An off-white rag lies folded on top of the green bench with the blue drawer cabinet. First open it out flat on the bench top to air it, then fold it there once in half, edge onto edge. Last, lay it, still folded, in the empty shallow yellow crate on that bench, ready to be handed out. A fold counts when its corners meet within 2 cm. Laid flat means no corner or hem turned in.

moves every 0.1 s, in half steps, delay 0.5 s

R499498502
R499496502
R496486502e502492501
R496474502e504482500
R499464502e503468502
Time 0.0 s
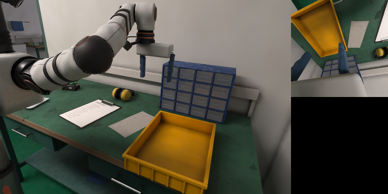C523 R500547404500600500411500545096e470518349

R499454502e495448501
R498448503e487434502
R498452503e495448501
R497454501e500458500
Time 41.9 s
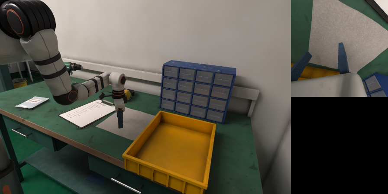C523 R468620449500600501478499597096e425564396

hold
hold
hold
hold
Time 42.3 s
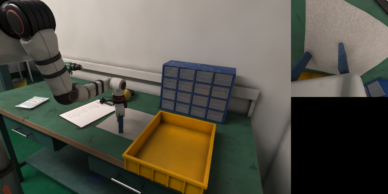C523 R468628449500600501477499597096e426564397

R499504502502502501500
R497504501
R490504489
R482504472
R474504458
R471504452
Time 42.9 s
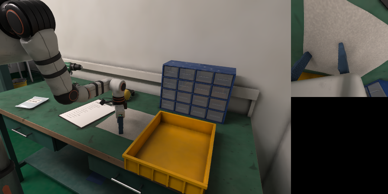C523 R468628449500600500478500597096e426564398

R469504451
R469506451
R472506457
R479506466
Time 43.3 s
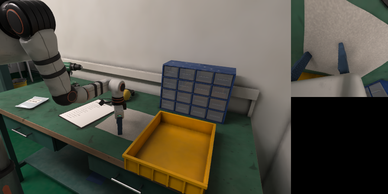C523 R466628445500600500478500598096e423565392

R486506480
hold
hold
hold
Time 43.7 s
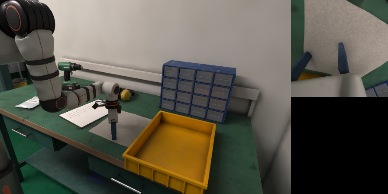C523 R460628435501600500478500598096e417566382

R532478513503522502500
R569456525503544502468
R595462532502550501500
R605480536500548500460
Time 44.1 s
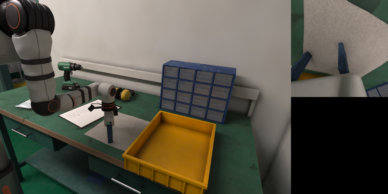C523 R458628431500600500478500598096e416566379

R602490536500544500460
R594496534500538500461
R581500528501532498500
R570504524501530498496
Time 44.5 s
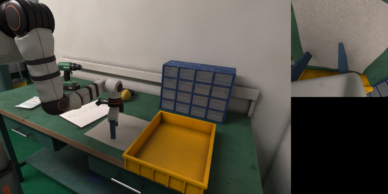C523 R474622436500600501509499600065e429565383

R559506519501526498500
R549506516501520498500
R538508514501516498500
R530510511499514497500
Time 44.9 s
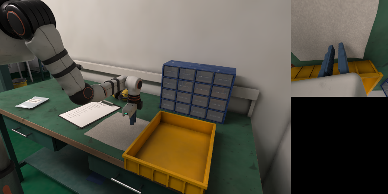C523 R492621443499600501534499594016e445559395

R521510508499508497500
R512510507501502498500
R511508509503500495500
R514504511505500491500
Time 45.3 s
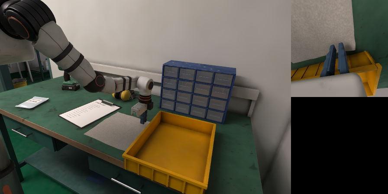C523 R504623447499600502550499587012e452551406

R516506512509500489500
R518508513511500486500
R517510510511500486500
R516508512511500486500
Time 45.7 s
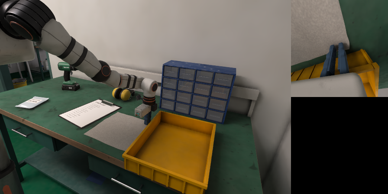C523 R509626449501600503553497585012e455544413

R509510508
hold
hold
hold
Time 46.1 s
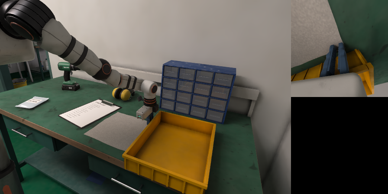C523 R513627452510599510553486584012e455543414

R498510499
R498508499
R498506499
R498504499
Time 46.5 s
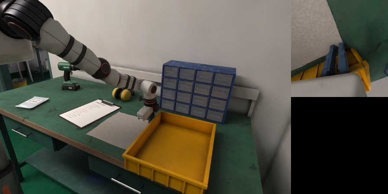C523 R514627453513598513552482583012e456543414

hold
hold
R492490498500496500500
R485480493498492499500
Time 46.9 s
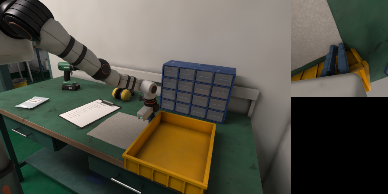C523 R514627453513598513552482583012e455544413

R479476488498490499500
R473474479497488501500
R471474471497486501500
R469476462496484502505
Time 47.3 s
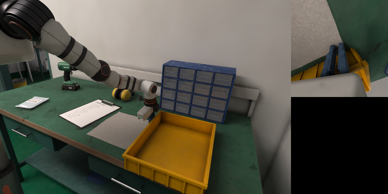C523 R514626453513598513551482584012e454546411

R465478453497482505500
R462480444495478504515
R457482432495476504500
R453484423495474504513
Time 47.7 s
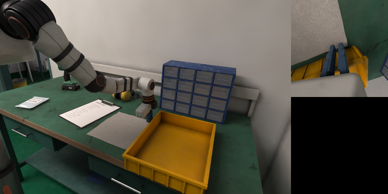C523 R510621448512599512544484588012e451554399

R451488414492470505500
R450492409492470505509
R452498410491470506500
R451504414491470506500
